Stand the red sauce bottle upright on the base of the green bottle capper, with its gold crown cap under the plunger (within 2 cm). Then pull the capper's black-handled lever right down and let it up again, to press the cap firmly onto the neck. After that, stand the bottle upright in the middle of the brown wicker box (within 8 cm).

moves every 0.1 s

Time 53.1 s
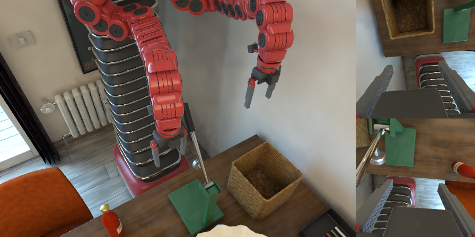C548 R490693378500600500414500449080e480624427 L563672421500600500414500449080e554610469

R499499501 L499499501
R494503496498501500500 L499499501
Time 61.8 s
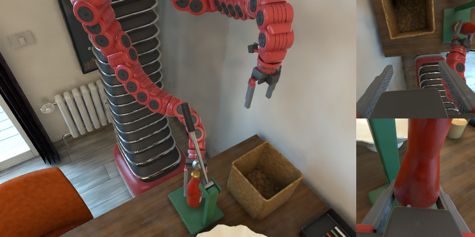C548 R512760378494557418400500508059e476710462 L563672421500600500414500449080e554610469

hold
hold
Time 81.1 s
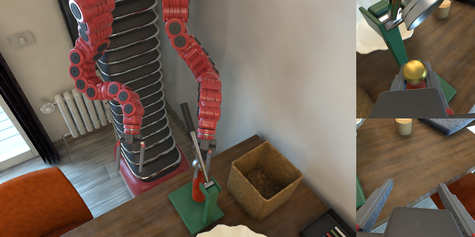C548 R448747399494557418400500508080e408712480 L517734384487564424401499517025e527698485

hold
hold
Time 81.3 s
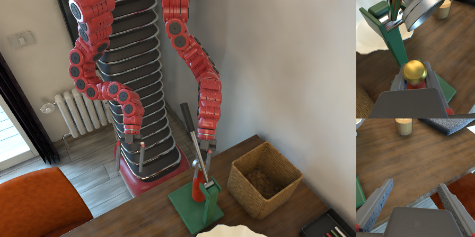C548 R448747399494557418400500508080e408712480 L517734383487564424401499517025e527698485

L504491511500498500500
L509486521500495500500
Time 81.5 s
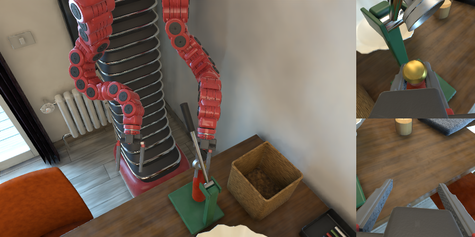C548 R448747399494557418400500508080e408712480 L517733385488564424401499515025e527698485

L516475532499492500500e519490528
L521466538499490500500
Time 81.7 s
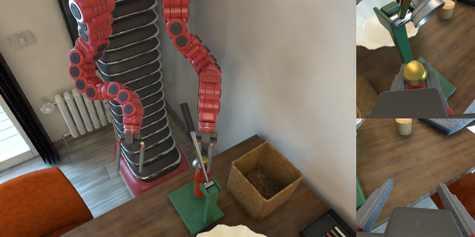C548 R448747399494557418400500508080e408712480 L520729390492564423401500510025e530696489

L523453533500490500500
L524442523500490500500
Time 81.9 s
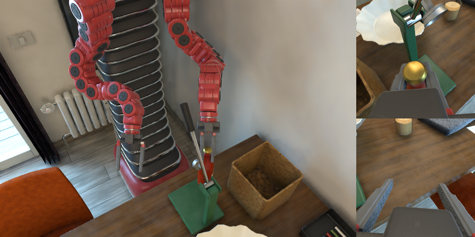C548 R448747399494557418400500508080e408712480 L524722396497564423400500504025e534693495

L523434510500491500500
L524431503500491500500
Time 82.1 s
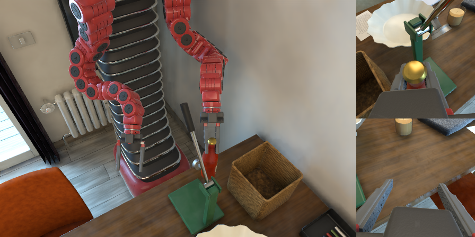C548 R448747399494557418400500508080e408712480 L527711397501564423400500499025e536688495

L526431500500492500500
L532433499500491500500e518460481
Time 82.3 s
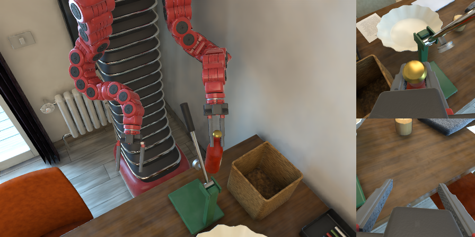C548 R448747399494557418400500508080e408712480 L531700397504564424400500495025e539683492

L543441500500490500500
L554451501499489500500
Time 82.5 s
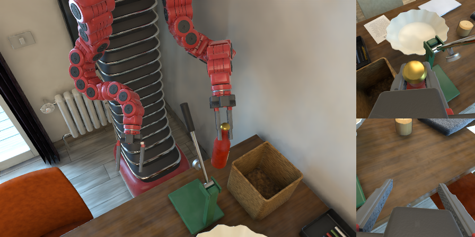C548 R448747399494557418400500508080e408712480 L538691397508565424401499489025e542676489

L564466501499488500500
L569479502499488499500
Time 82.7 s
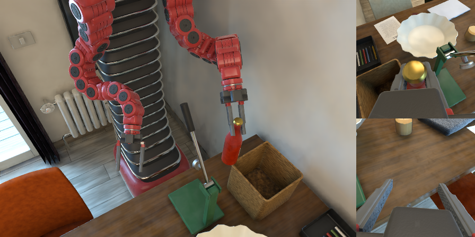C548 R448747399494557418400500508080e408712480 L549686397512564424401499483025e546671488

L573489502499488499500
L573496503500488499500
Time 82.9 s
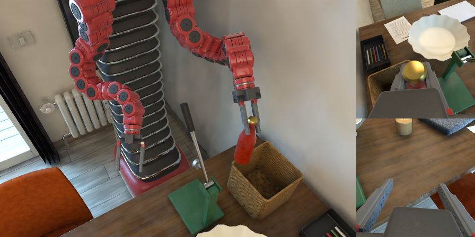C548 R448747399494557418400500508080e408712480 L561685397517564425403499477025e549670488

L569508502500489499500
L562522501500490499500
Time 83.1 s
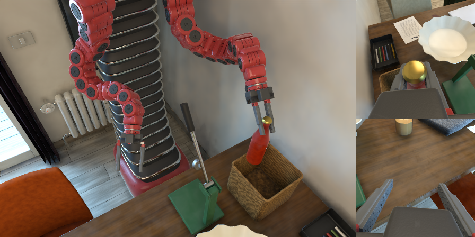C548 R448747399494557418400500508080e408712480 L572686397522564426404499471025e552669488

L546540500500492499500
L530554499
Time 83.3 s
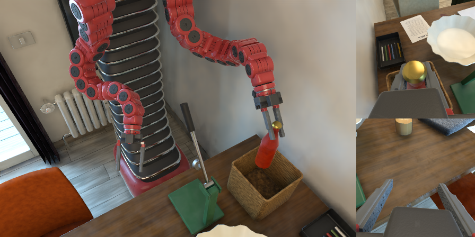C548 R448747399494557418400500508080e408712480 L581693396525563427406499467025e553672489

L514565499
L505569497
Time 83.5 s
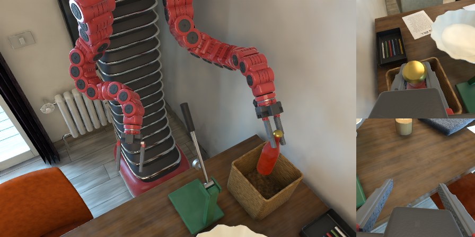C548 R448747399494557418400500508080e408712480 L583704395526563427406499466025e551678489

L501570497
L500570497501499500500
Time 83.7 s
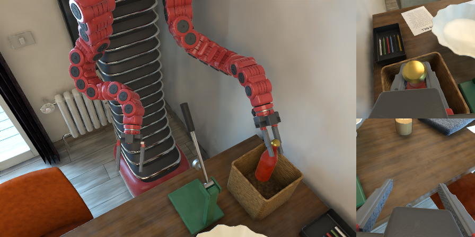C548 R448747399494557418400500508080e408712480 L583716394526563427406499466025e549684489

L500568498
L500560497
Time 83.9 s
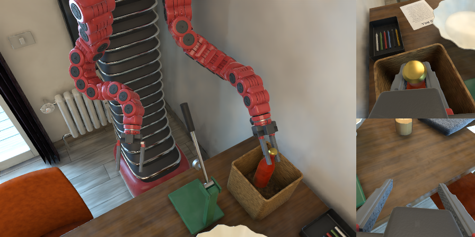C548 R448747399494557418400500508080e408712480 L584727393526564427406499466025e546690489

L500550499
L499537500
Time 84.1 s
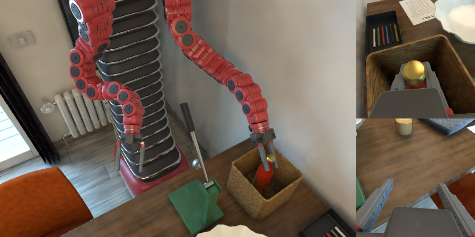C548 R448747399494557418400500508080e408712480 L584736393526564427406499465025e544694487

L499525501
L499516501
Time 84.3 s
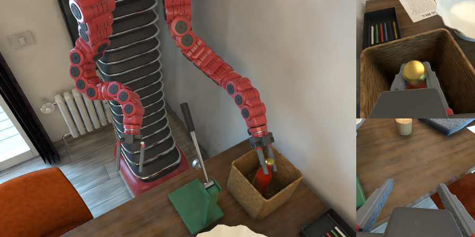C548 R448747399494557418400500508080e408712480 L584740393526564427406499465025e543697487

L499508502
hold
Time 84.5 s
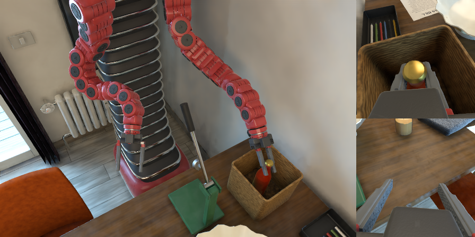C548 R448747399494557418400500508080e408712480 L584742393526564428406499465025e542698486

hold
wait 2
L498499501
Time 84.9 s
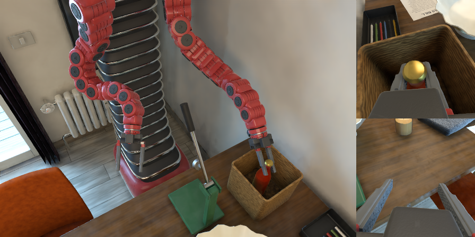C548 R448747399494557418400500508080e408712480 L584742393527564428406500465025e542698487

hold
hold
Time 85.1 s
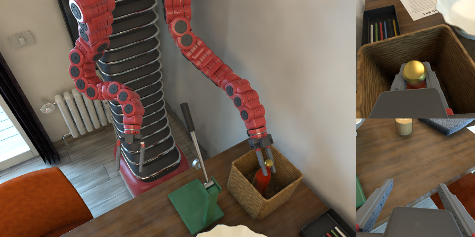C548 R448747399494557418400500508080e408712480 L584742393527564428406500465025e542698486

L499500501500500500523
hold
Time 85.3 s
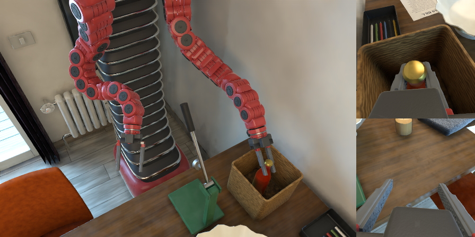C548 R448747399494557418400500508080e408712480 L584742393527564428406500465026e542698486

hold
hold
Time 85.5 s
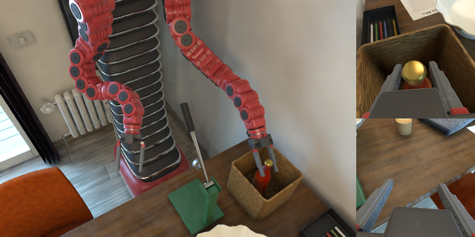C548 R448747399494557418400500508080e408712480 L584743393527564428406500465048e542698486

hold
hold
L498494505500500500524
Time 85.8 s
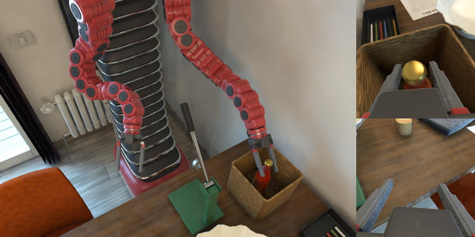C548 R448747399494557418400500508080e408712480 L584743393527564428406500465048e542698486

L496487513e505495515
L492477525
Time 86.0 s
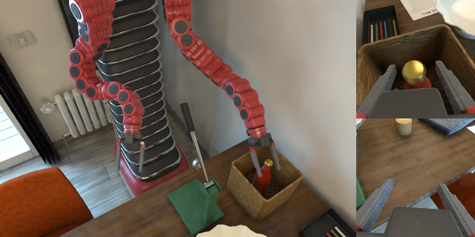C548 R448747399494557418400500508080e408712480 L583741394527564428406500465072e542698488

L488468537
L484462544
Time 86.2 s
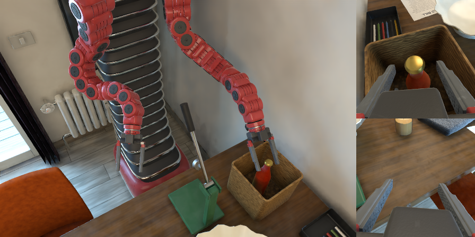C548 R448747399494557418400500508080e408712480 L582736399528564428406500465072e544696495

L482461546
L484466541e513484543
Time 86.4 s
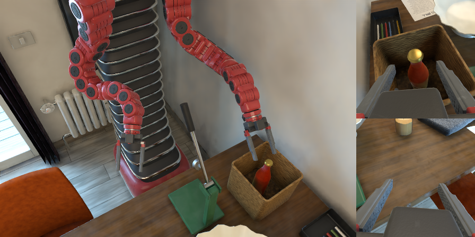C548 R448747399494557418400500508080e408712480 L579730407528563428407501464072e546694503

L487474533
L492483522
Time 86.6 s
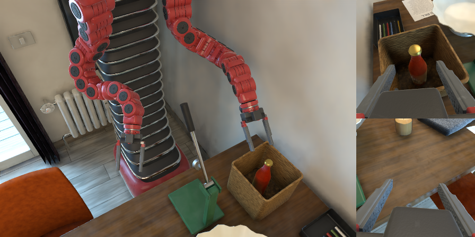C548 R448747399494557418400500508080e408712479 L576725413528563428407501464072e547692510

L495490511
hold
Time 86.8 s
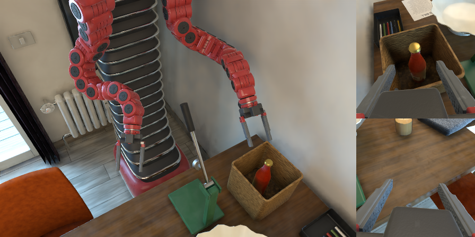C548 R448747399494557418400500508080e408712479 L575723415527564428406500465072e548690512

hold
hold
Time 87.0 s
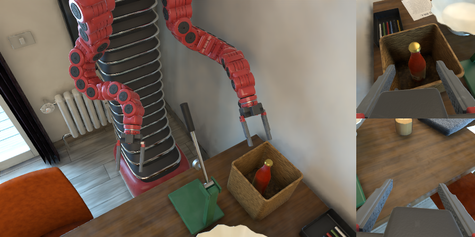C548 R448747399494557418400500508080e408712479 L575723415527564428406500465072e548690512

hold
hold
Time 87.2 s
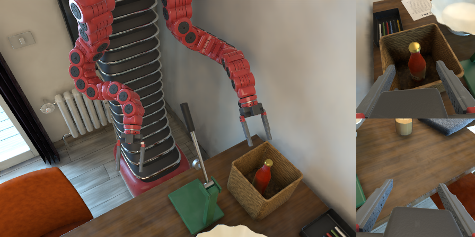C548 R448747399494557418400500508080e408712479 L575723415527564428406500465072e548690512

L500498501
hold
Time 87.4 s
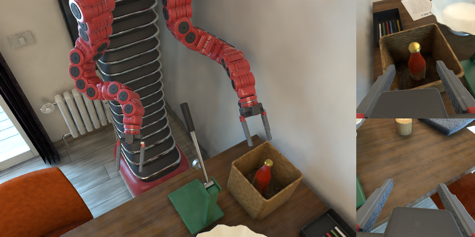C548 R448747399494557418400500508080e408712479 L575723415527564428406500465072e548690512

hold
L499498501
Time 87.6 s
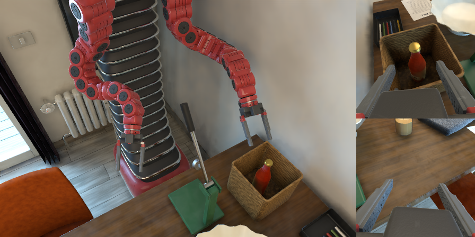C548 R448747399494557418400500508080e408712479 L575723415527564428406500465072e548690512

L499498501
hold
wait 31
done
